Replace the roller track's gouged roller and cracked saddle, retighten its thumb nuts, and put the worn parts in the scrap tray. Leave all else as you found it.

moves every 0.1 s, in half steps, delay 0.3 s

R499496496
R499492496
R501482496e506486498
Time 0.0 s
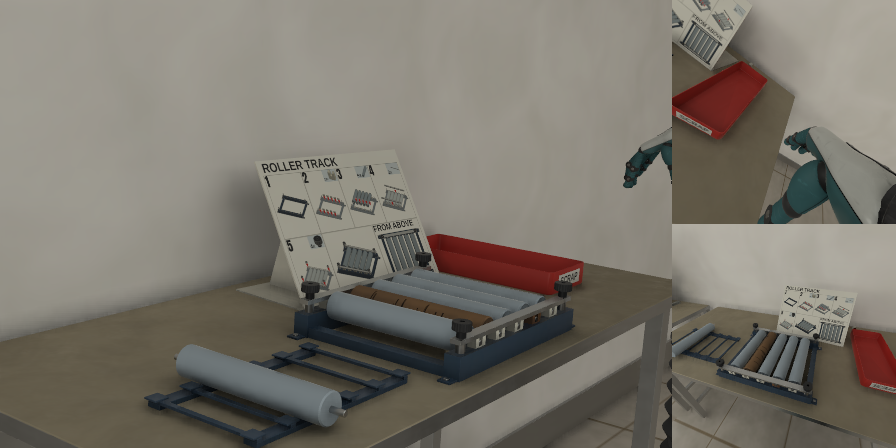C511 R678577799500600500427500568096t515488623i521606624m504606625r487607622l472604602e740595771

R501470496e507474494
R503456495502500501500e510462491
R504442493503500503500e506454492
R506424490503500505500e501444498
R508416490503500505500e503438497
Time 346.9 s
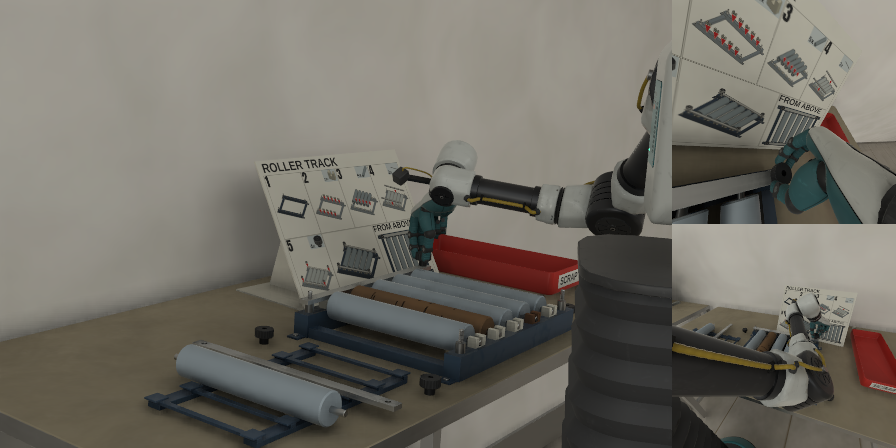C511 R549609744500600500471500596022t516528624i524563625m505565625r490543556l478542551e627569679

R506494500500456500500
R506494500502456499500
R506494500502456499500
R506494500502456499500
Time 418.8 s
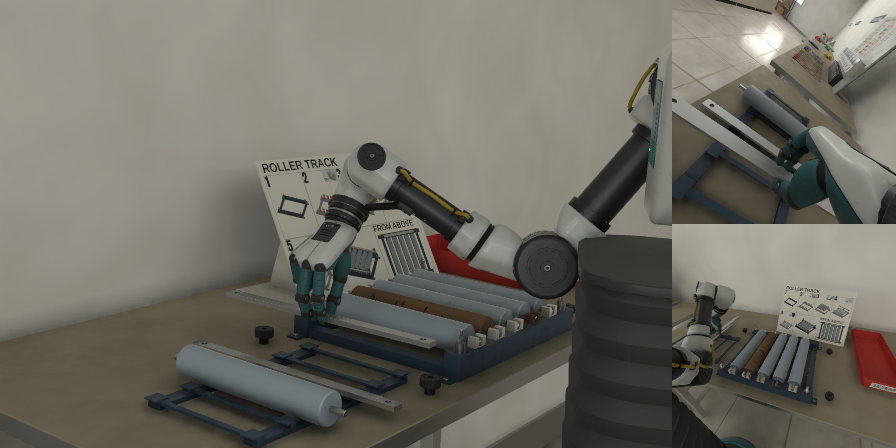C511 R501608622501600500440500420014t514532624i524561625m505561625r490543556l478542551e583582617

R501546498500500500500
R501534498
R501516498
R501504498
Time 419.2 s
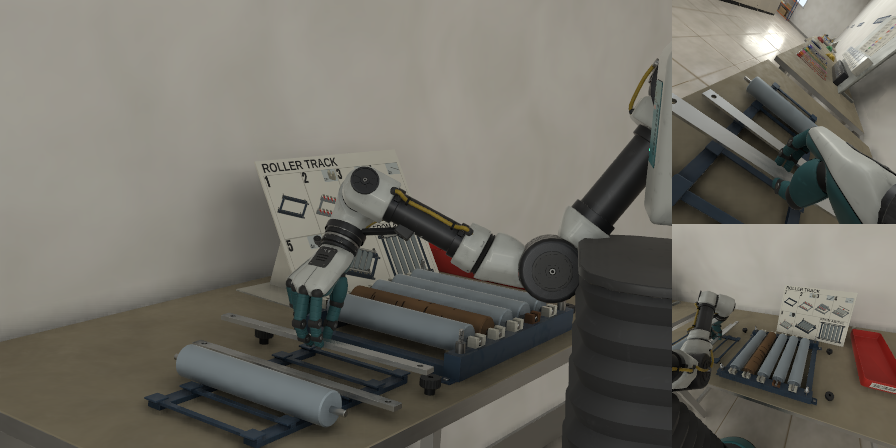C511 R501617620500600500440500420014t514532624i524561625m505561625r490543556l478542551e585583615

hold
hold
R501498498
R501502498
R501506498500502500500t504532486i497482493
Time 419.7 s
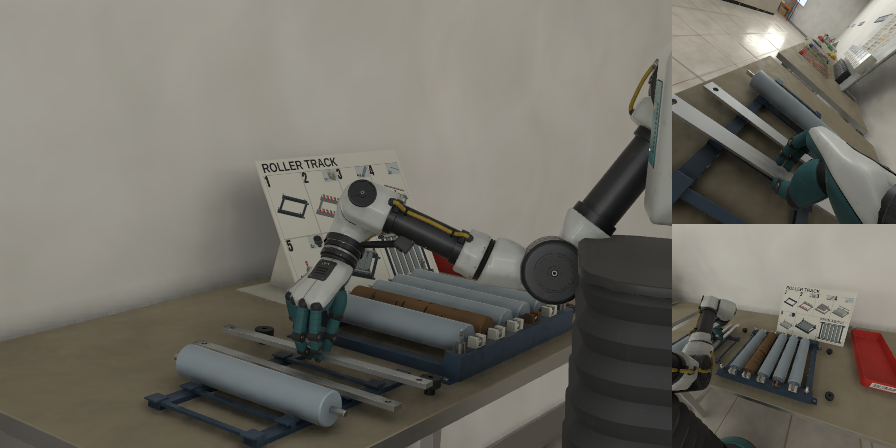C511 R501621620500600500440500420014t514532624i524561625m505561625r490543556l478542551e586584615

R501508498
R501510498500502500500
R501510498500502500500
R503508497
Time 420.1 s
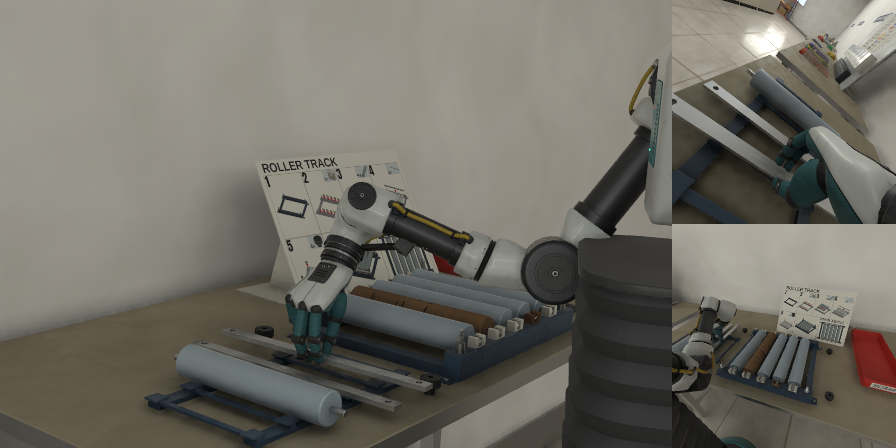C511 R501622620500600500440500420014t514532624i524561625m505561625r490543556l478542551e586584615

R501504498500502500500
hold
hold
hold
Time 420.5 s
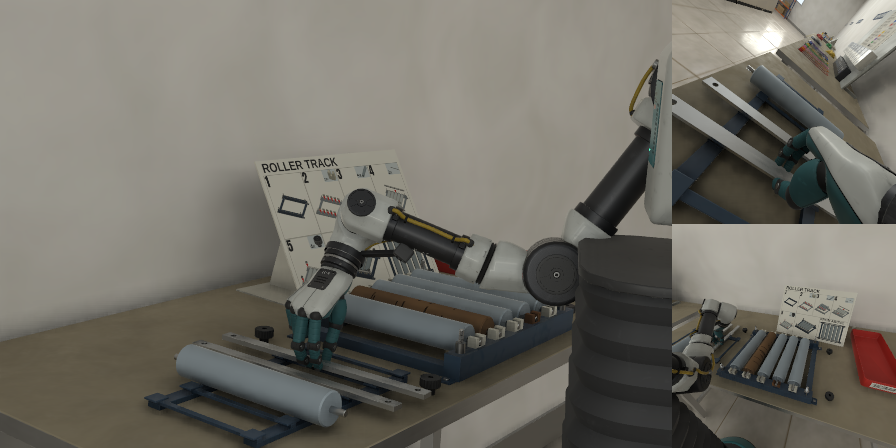C511 R501625620500600500439500421014t514532624i524561625m505561625r490543556l478542551e587584615

R501500498t502517494i498491497m500491496
Rt500501500i500499500m500499500
Rt500498500i500502500m500502500
Rt500497500i500504500m500504500
Rt500490500i500511500m500511500r500499502l500499501
Rt501488500i500513500m501512500r501497503l500500503
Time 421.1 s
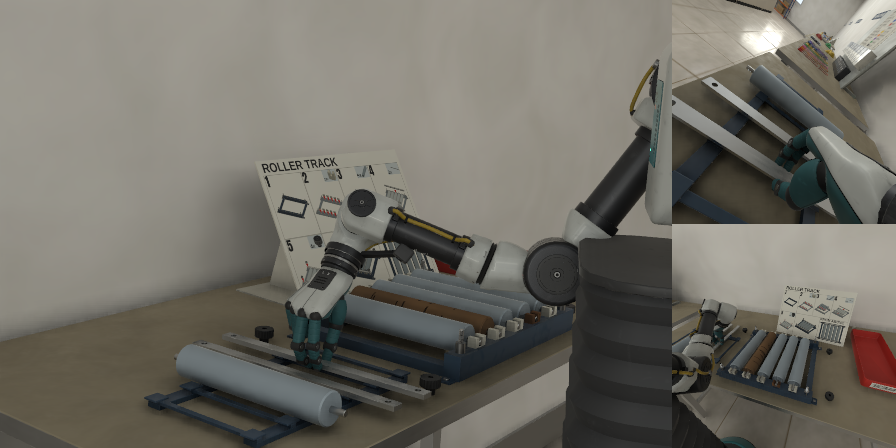C511 R501625620500600500439500421016t514530624i523561625m505562625r490543556l478542551e587584615

Rt501492500i500508500m501508500r500499505l501498505
Rt501498500m501502500r500499503l500499503
Rr500500502l501498504
Rr500501504
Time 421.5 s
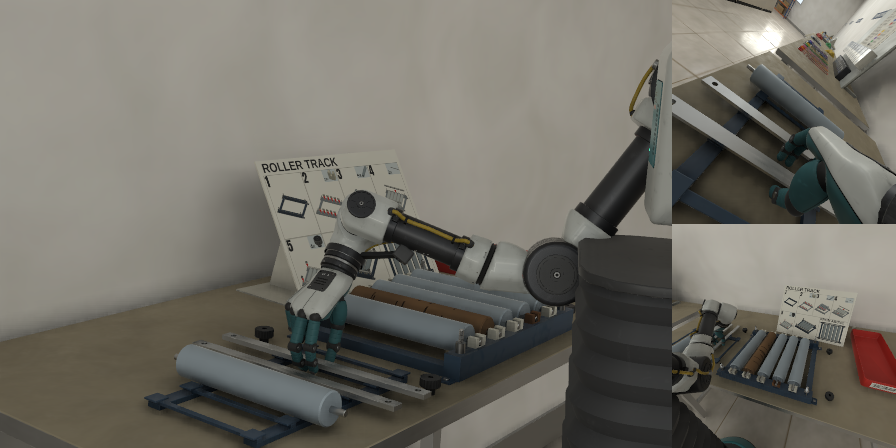C511 R501625620500600500439500421038t514520624i523573625m505573625r490541558l478541553e587584615

Rr500500504l501499503
Rr500500503
R502488499l500500501
R502472499r500499501
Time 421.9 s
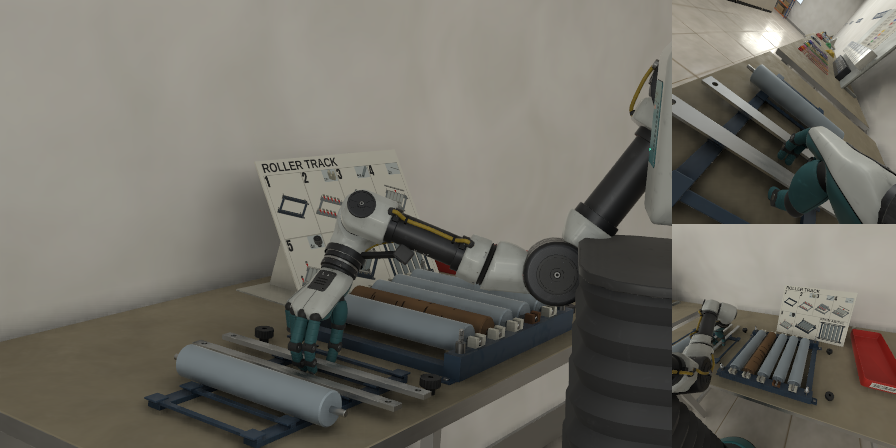C511 R501625620500600500439500421039t515520624i523574625m506574625r490541563l479539558e587584615

R502456499
R501450498
R501460498r500500501
R501478498
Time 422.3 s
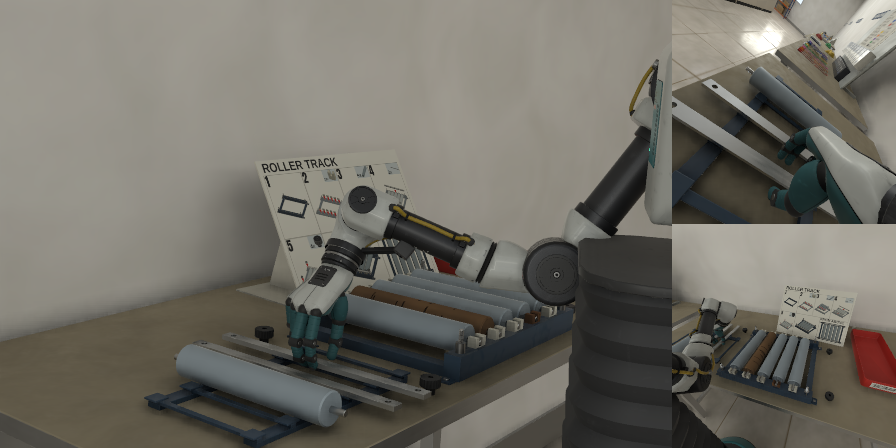C511 R501622620500600500438500421039t515520624i523574625m506574625r490540565l479539559e587584615

hold
R501496498
hold
hold
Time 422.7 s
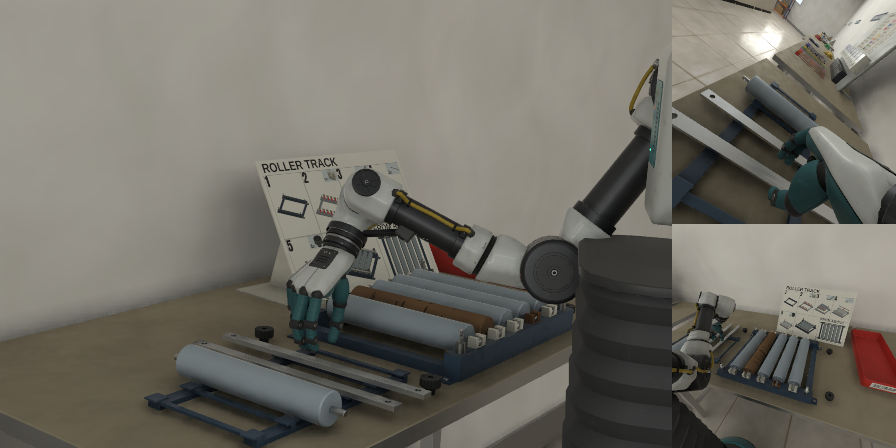C511 R501617620500600500438500421039t515520624i523574625m506574625r490540566l479539559e586584615

R508480506t500496500i500503500m500504500
R516464514
R525440524
R531430531
R539428543
R543442553
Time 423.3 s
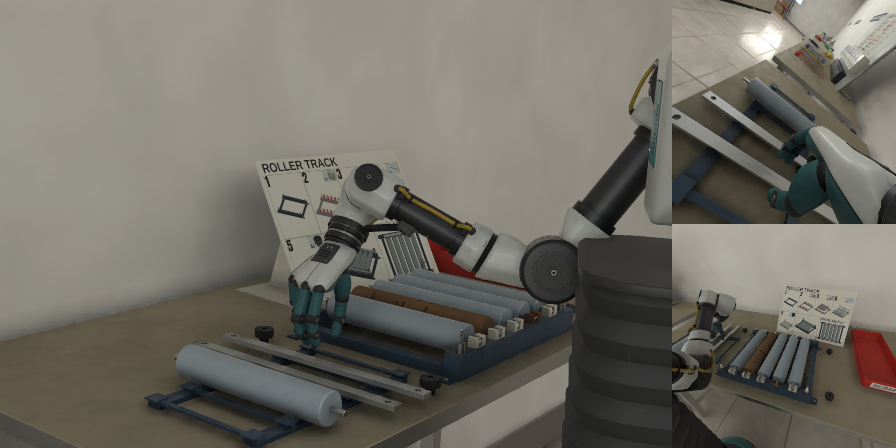C511 R502614622500600500439500421044t515517624i523576625m506576625r490540566l479539559e586584616

R551462561
R555478566
R558488571
R559492573
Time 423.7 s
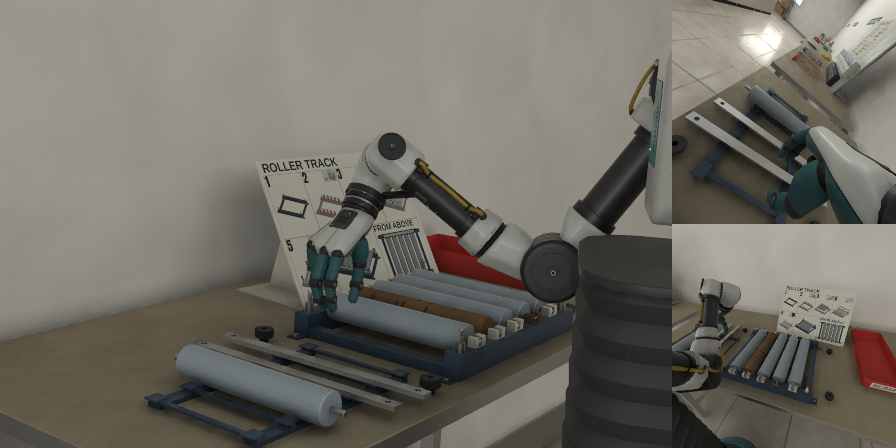C511 R509602630500600500438500421046t515516624i523577625m506577625r490540566l479539559e588585624

R559494575500500500500
R559494575
R559494573
R560494571
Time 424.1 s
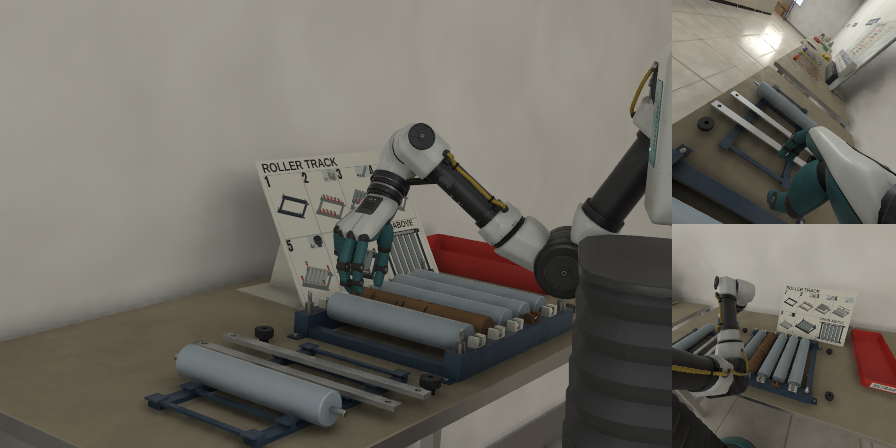C511 R519599643500600500439500421046t515516624i523577625m506577625r490540566l479539559e598586642

R558496569
R555504568
R547522558
R540540547
